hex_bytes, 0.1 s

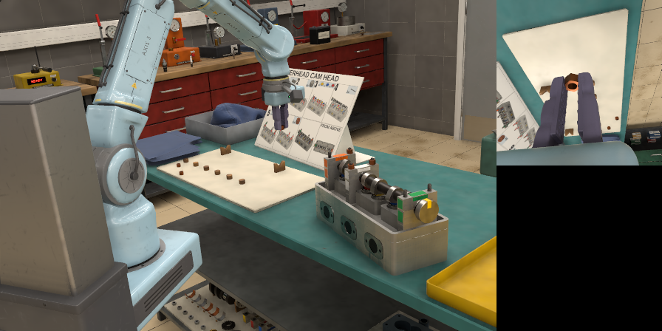R 50 321 1266, 0 100 0, -78 0 -63, 12. Base. Camera 535, -3 32 95, 100 9 0

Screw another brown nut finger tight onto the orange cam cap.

8C27FB8048017FE714FFF800800800
